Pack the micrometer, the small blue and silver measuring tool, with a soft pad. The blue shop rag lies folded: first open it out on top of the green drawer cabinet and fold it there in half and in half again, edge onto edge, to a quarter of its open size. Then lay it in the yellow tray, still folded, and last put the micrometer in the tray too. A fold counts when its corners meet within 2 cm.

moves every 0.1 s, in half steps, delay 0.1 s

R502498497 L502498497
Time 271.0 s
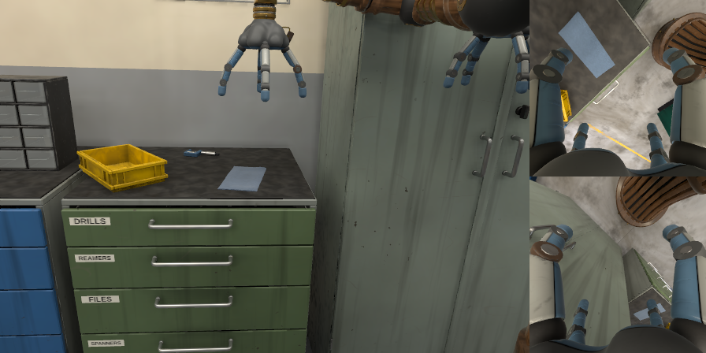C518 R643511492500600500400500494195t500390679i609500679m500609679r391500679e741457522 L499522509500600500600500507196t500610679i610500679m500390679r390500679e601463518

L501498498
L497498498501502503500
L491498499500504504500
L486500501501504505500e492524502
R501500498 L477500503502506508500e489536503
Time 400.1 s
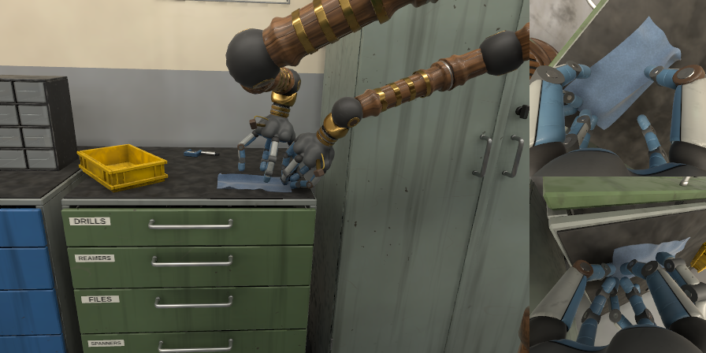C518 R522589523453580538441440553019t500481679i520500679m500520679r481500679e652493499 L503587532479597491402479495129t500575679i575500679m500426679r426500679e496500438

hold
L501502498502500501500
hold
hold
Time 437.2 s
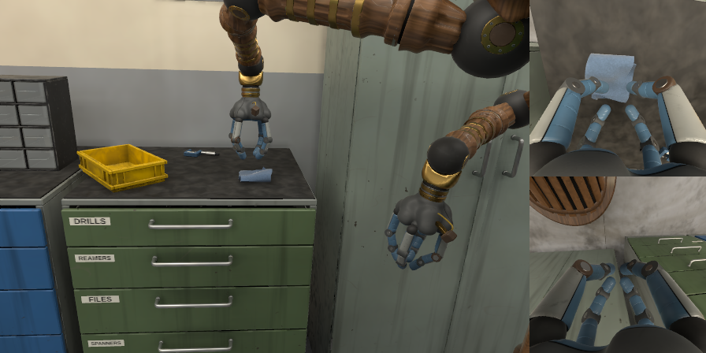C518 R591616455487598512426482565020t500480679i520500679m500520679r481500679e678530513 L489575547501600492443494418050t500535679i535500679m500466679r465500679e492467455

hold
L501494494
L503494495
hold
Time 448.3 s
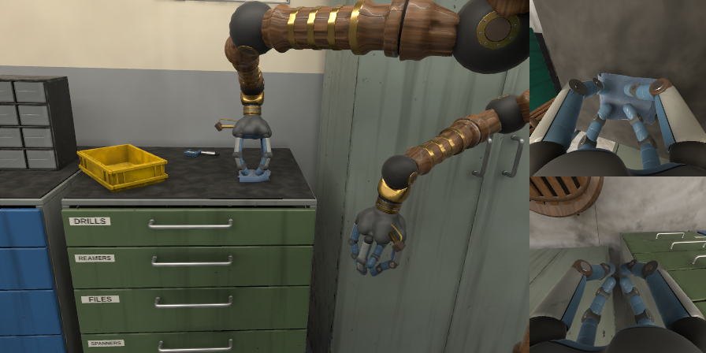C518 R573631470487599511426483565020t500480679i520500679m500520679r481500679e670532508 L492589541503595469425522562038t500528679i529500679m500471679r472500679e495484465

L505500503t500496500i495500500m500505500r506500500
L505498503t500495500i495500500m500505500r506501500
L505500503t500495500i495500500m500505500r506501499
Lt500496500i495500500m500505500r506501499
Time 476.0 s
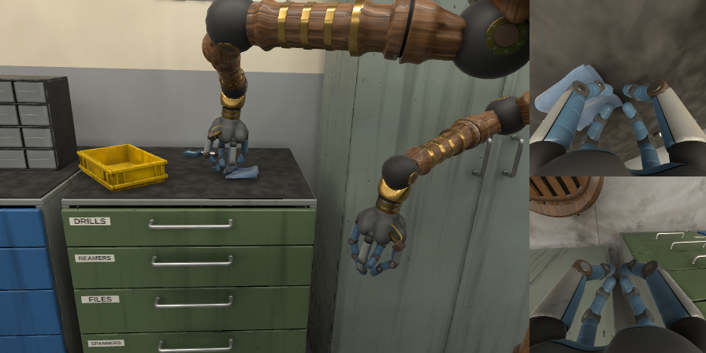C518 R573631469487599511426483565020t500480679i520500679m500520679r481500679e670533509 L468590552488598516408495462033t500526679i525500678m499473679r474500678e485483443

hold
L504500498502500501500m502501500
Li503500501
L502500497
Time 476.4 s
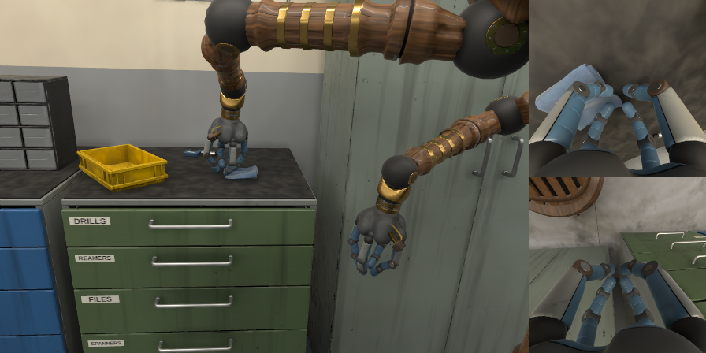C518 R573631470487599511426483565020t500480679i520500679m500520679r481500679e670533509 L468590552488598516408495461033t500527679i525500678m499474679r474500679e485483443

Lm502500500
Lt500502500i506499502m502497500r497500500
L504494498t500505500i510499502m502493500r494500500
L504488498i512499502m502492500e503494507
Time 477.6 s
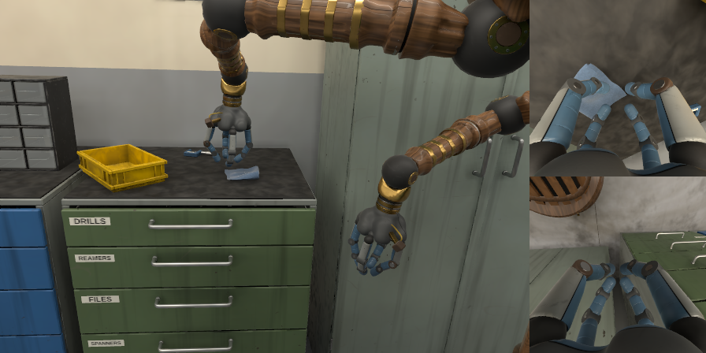C518 R573631470487599511426483565020t500480679i520500679m500520679r481500679e670533509 L472580548493599512402495482045t500532679i532500679m500467679r468500679e485478440

L518496483490532496500e503504514
L519496484490534496500e503510511
L519496484490532496500e503508514
L518496483489532498500
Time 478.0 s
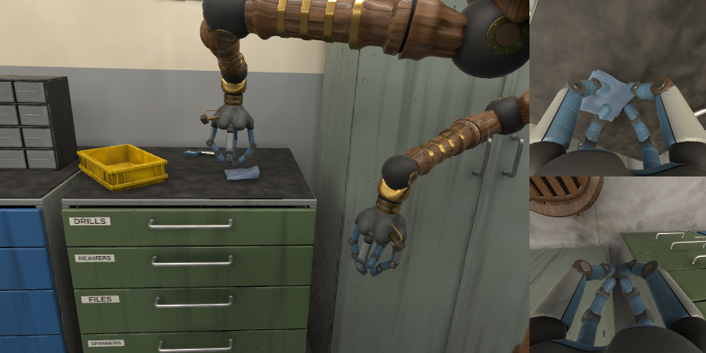C518 R573631470487599511426483565020t500480679i520500679m500520679r481500679e670533509 L476580544498600506400497509045t500532679i532500679m500468678r468500679e485477441

L517496484489534498500
L518498483489532495500
L518496483489532495500
L518496483490532496500e505504515
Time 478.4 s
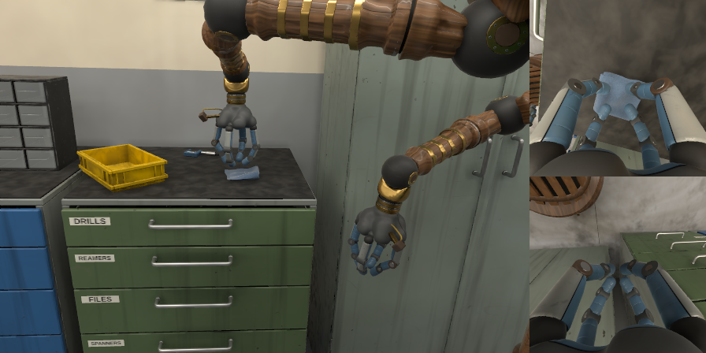C518 R573631470487599511426483565020t500480679i520500679m500520679r481500679e670533509 L479580541501600498406501534045t500532679i532500679m500468678r468500679e485478442

L519496484490532496500e507498516
L519494484489534498500
L519496484489534498500
L517498484490530496500
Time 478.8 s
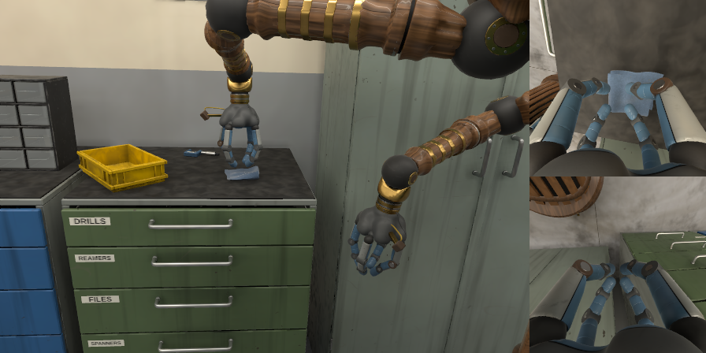C518 R573631469487599511426483565020t500480679i520500679m500520679r481500679e670533509 L483579537501599490418506557045t500532679i532500679m500468678r468500679e486477444

L511498490495518497500
hold
hold
L506506487
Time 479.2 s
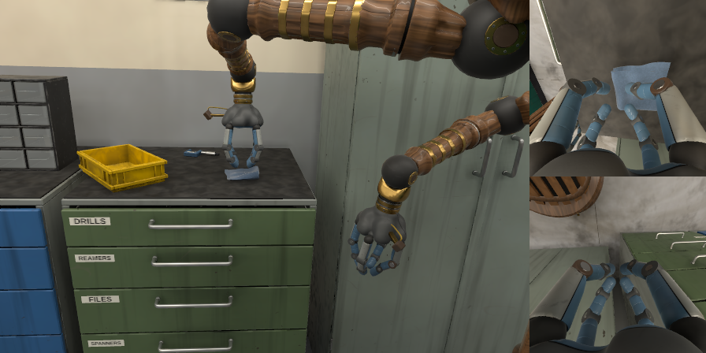C518 R573631470487599511426483565020t500480679i520500679m500520679r481500679e670533509 L484579535501599487425510566045t500532679i532500679m500468678r468500679e486478445

L508516479
L507522485
L503524495e502518515
L503524499e503516514
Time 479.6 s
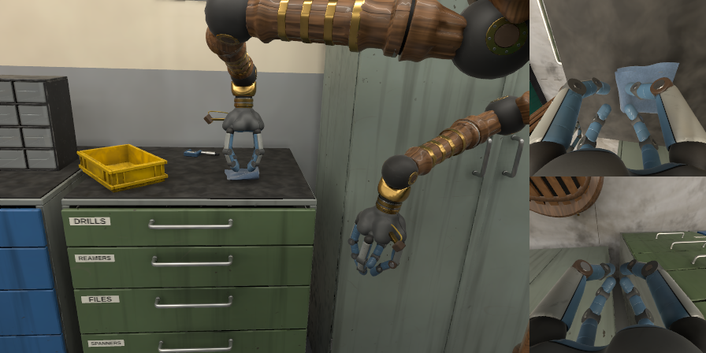C518 R573631469487599511426483565020t500480679i520500679m500520679r481500679e670533509 L485584533501599487425510565045t500532679i532500679m500468678r468500679e486480443

L503524499e503516514
L502524497e502524513
L502520497e502524513
L502512497
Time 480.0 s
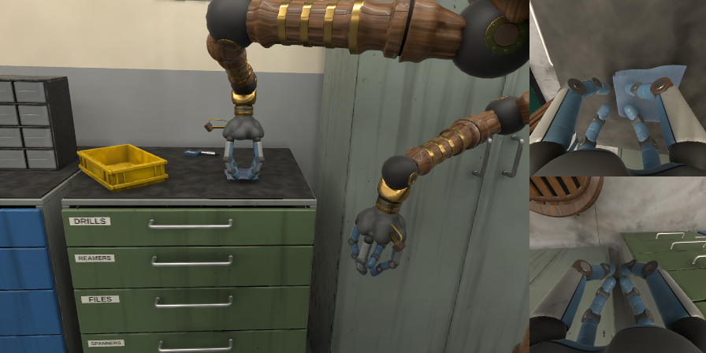C518 R573631470487599511426483565020t500480679i520500679m500520679r481500679e670533509 L485589533502599486425510565044t500532679i532500679m500468678r468500679e486483444

L501506494
L503506480
L504506467502500501500
L504506463t500502501r498500501
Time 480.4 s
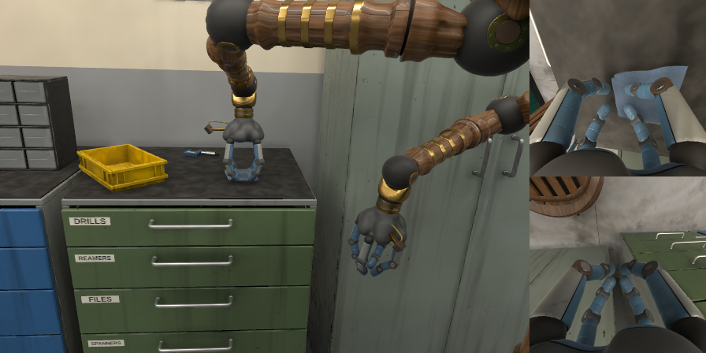C518 R573631470487599511426483565020t500480679i520500679m500520679r481500679e670533509 L485590531501599488425509565043t500531678i532500679m500468678r469500678e485482441

L503506460500500500500
L505506461500500500500t500503501r497500501e493498473
L505506461501500498500e493498473
L505506461501500498500r497500502e493500473
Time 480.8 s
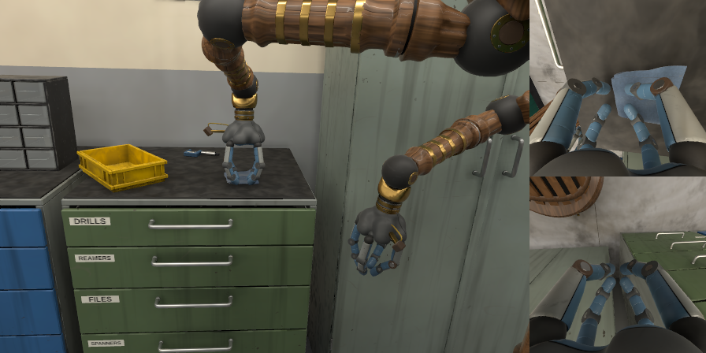C518 R573631469487599511426483565020t500480679i520500679m500520679r481500679e670533509 L486590524500600490425507566044t500532678i532500679m500468678r469500678e482480433

L503506460500500500500t500502502r497499502
L503506460500500500500r497499502
L505506461501500498500t500502502r496499502
L505506461501500498500
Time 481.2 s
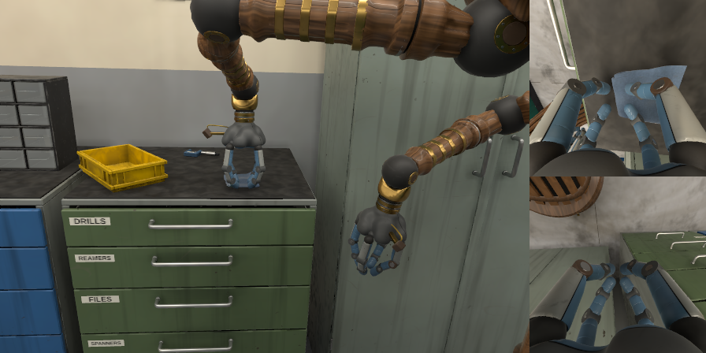C518 R573631469487599511426483565020t500480679i520500679m500520679r481500679e670533509 L486590516500600492425505566044t500532679i532500679m500468678r469501678e481479424

L503508460500500500500t500503501
L505508461500500500500e497498470
L506508459501500498500r496498502e498498473
L506508459501500498500t500503501
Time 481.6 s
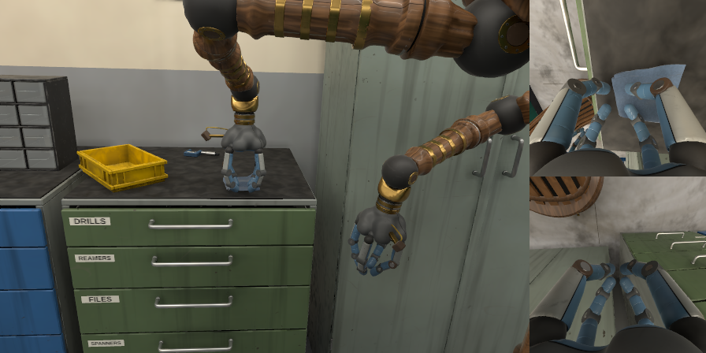C518 R573631469487599511426483565020t500480679i520500679m500520679r481500679e670533509 L487590509500600495425503566045t500532679i532500679m500468678r468501679e480477416

L503508460
L503508460500498500500
L505508461503498499500
L503510472512500500500
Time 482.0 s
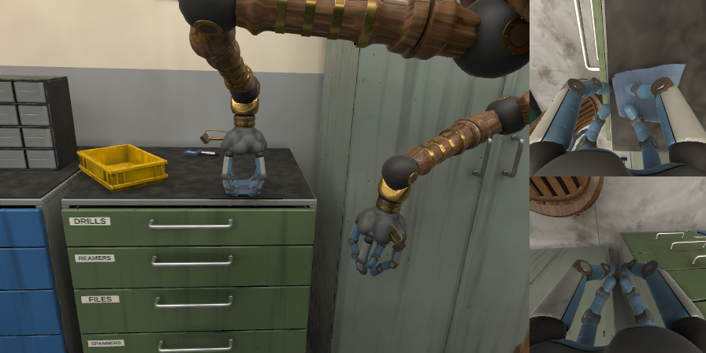C518 R573631469487599511426483565020t500480679i520500679m500520679r481500679e670533509 L487590501500600498425501566045t500533679i532500679m500468678r468501679e480476406

L502512482522500502500r496497502
L502514485528500501500e503520429
L503514488529500502500t500502501e506528424
L503516488529500502500r496497502e509536424
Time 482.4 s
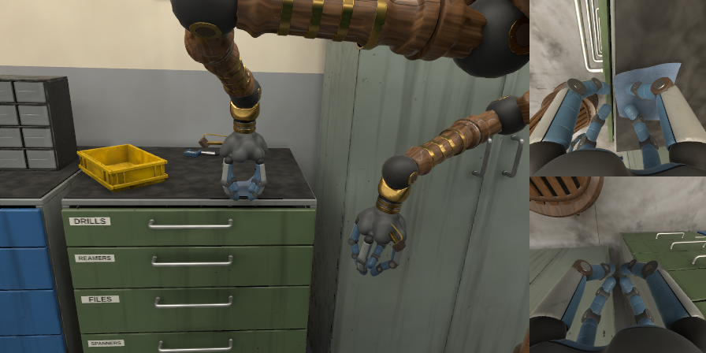C518 R573631469487599511426483565020t500480679i520500679m500520679r481500679e670533509 L487591499499599514425490565045t500533679i532500679m500468678r468501679e480478394

L503516488529500502500t500501501e512526435
L504516490531500503500e513514440
L504516490531500503500r497496502e511478462
L502516489529500502500e507446488
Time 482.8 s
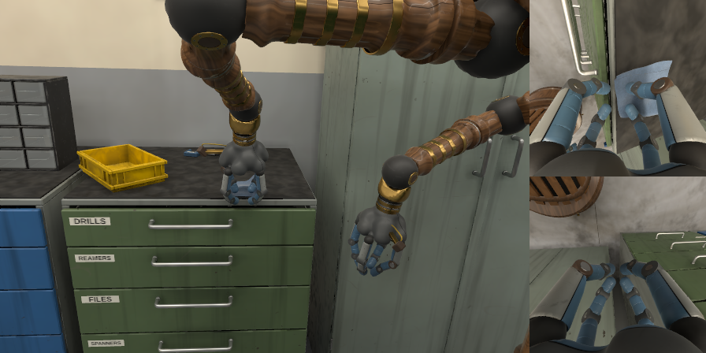C518 R573631469487599511426483565020t500480679i520500679m500520679r481500679e670533509 L487593498497592540425471560046t500533679i532500679m500468678r467501679e484480376

L503514488527500502500e505446499
L504510490516500500500t500500501r498495501e502472504
Lt500499500e499492509
Lr500494500
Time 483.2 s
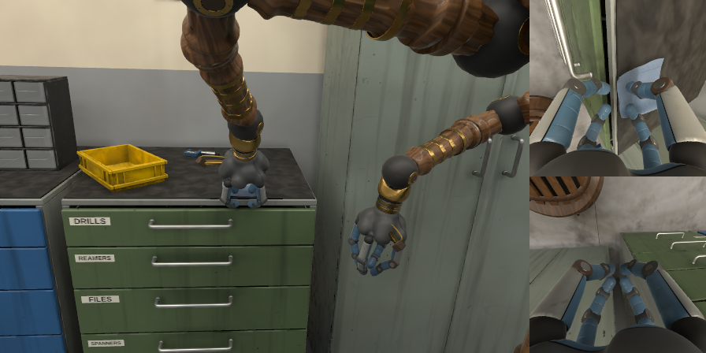C518 R573631470487599511426483565020t500480679i520500679m500520679r481500679e670533509 L487594497496583555426461554046t500534680i532500679m500468678r466502680e485473375

Lt500499499
L503506495500500500500t500495499i498500500m500502500r504496499e498500508
L501506494506498501500t500493499i495500500m500504500r507498499e498490511
L504506490511498502500r507499499e500484512
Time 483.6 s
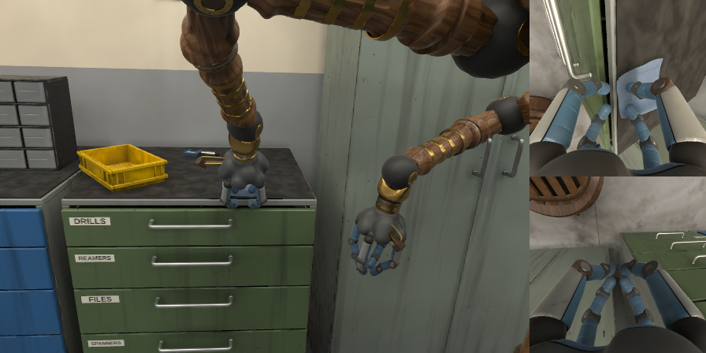C518 R573631470487599511426483565020t500480679i520500679m500520679r481500679e670533509 L487594497496582557426460554044t500532679i531500679m500469679r466501680e485472375

L502506489512500500500t500500499i495500500m500504500r507500499e500482512
L503508488512500500500i495500500m500504500r507499499e499486509
L505506489512500500500i495500500m500504500r507499499e499490509
L504504490510500499500i495500500m500504500r502498499e499494509
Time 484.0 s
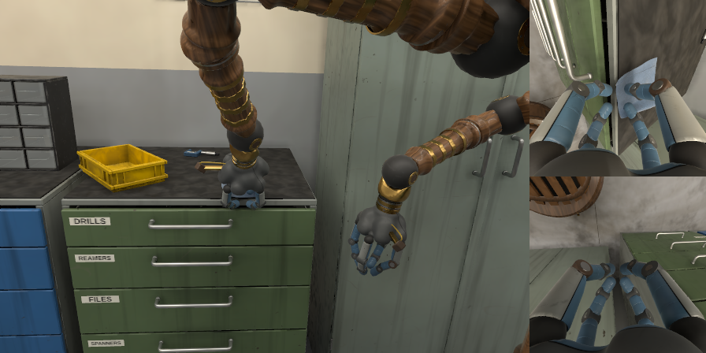C518 R573631470487599511426483565020t500480679i520500679m500520679r481500679e670533509 L487594496495576565426454549039t500532679i525500679m500474679r471502680e486469375

L504504493507500500500i495500500m500505500e498494508
L504502493i495500500m500505500e498494508
L504500493i495500500m500505500e499496506
L504498493500500500500i494500500m500505500e499496509
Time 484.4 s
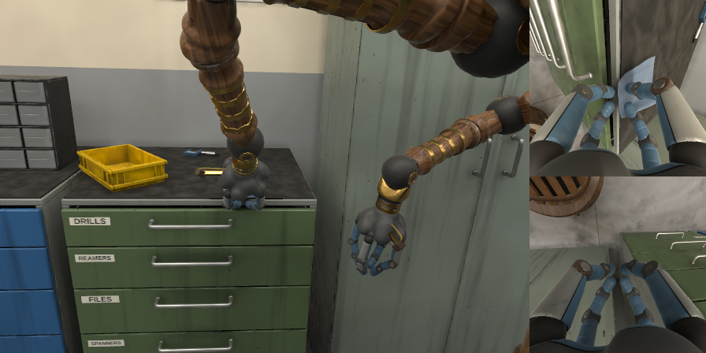C518 R573631469487599511426483565020t500480679i520500679m500520679r481500679e670533509 L487595495495573568426452547034t500532679i520500679m500479679r471502679e486468375

Li494500500m500505500
L503498495i494500500m500505500
L501496494i494500500m500505500
L501496494i494500499m500505500
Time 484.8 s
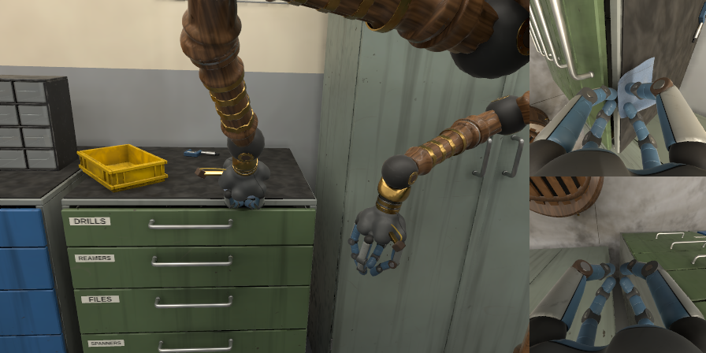C518 R573631470487599511426483565020t500480679i520500679m500520679r481500679e670533509 L488594494495573568426452547028t500532679i513500680m500484679r472501679e486467375

L503496495i493500499m500506499
Li492500501m500506499
Lm500506499
Li492499499m501507500
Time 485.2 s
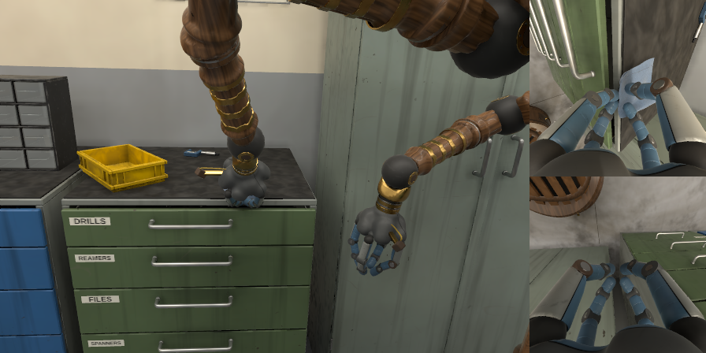C518 R573631470487599511426483565020t500480679i520500679m500520679r481500679e670533509 L488594494495573568426452547024t500531679i509501682m499488680r472500679e486467374

Lm501509501
Lm502509499
Lt500495499i489498495m502511493r508500497
Lt500489495i481497489m503520485r516500492
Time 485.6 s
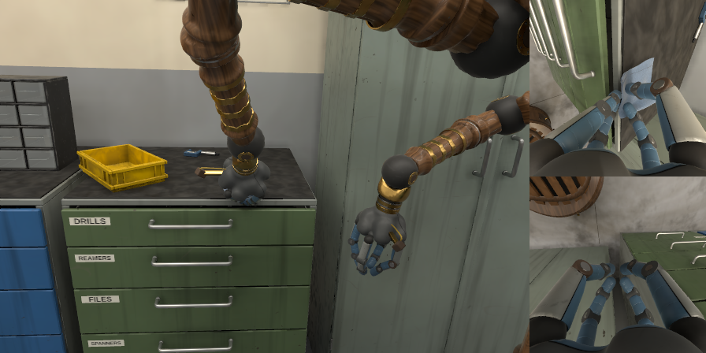C518 R573631470487599511426483565020t500480679i520500679m500520679r481500679e670533509 L488594494495573568426452547022t500531679i505503682m497490683r472500679e486466374

Lt500487494i477496486m503523483r519499490
Lt500493497i484496491m503517490r510499495
Lt500496499i487496494m504514493r506499498
Lt500495498i486495492m504515491r507499497
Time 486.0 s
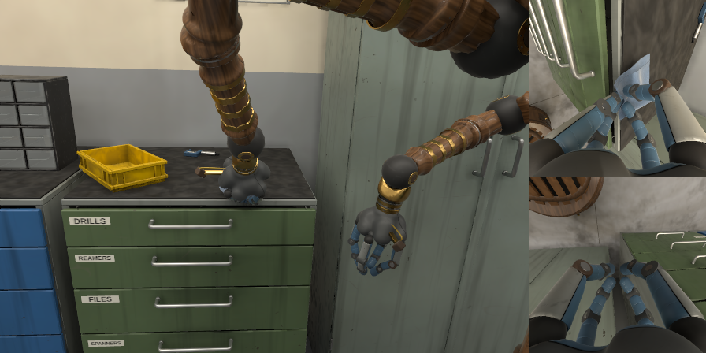C518 R573631469487599511426483565020t500480679i520500679m500520679r481500679e670533509 L488594494495573568426451547016t500527677i503505681m496492680r478501676e486466374

Li484495491m504517490r509499496
Lt500493497i484495491m504519490r511499495
Lt500492496i483495490m504520489e497496512
L502498497t500491496i481495489m504522488r513499494
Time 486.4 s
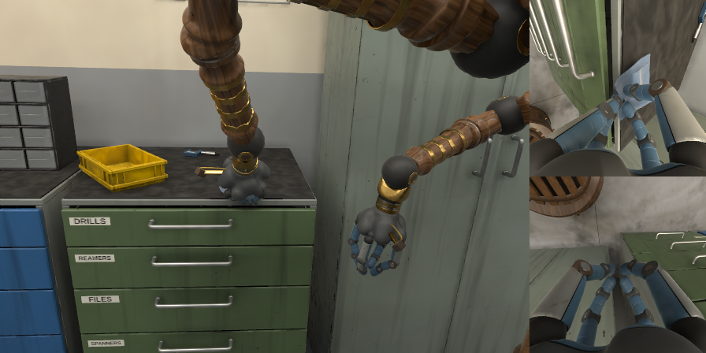C518 R573631469487599511426483565020t500480679i520500679m500520679r481500679e670533509 L488594494495573568426452547015t500527677i502505680m496492681r478501677e486466375

L503494495t500492497i482495490m504520489r512498495
L503492495t500491496i481495489m504522488r513498494
L502492497t500491496i480495488m504523487r514498493
L502490497t500492496i482495489m504522488r512498494e499486509
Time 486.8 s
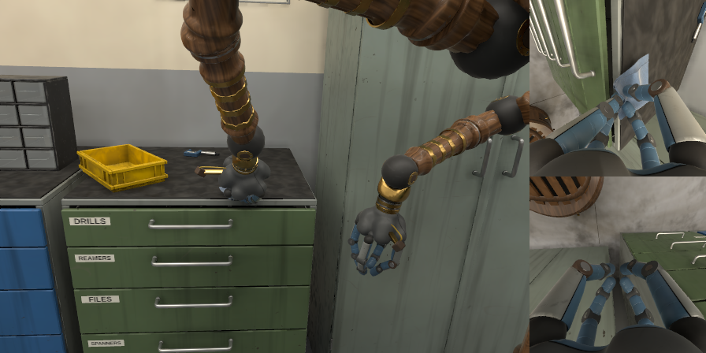C518 R573631470487599511426483565020t500480679i520500679m500520679r481500679e670533509 L488593493495573568426451547014t500526677i502505680m496493682r478502677e487464375

L503486495t500496498i488495493m504515492r506498497e501482514
L504478498e503478507
L503470499i488495494e506474506
L502462504
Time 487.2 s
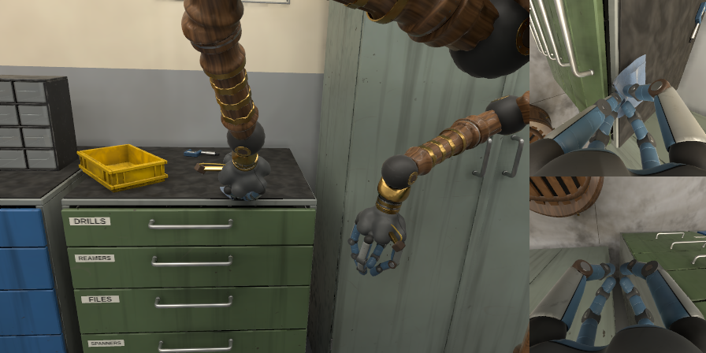C518 R573631470487599511426483565020t500480679i520500679m500520679r481500679e670533509 L488589493495573568426452547015t500527678i502505680m497492682r479502677e488459376

L502458508
L501472505
L502488501
hold
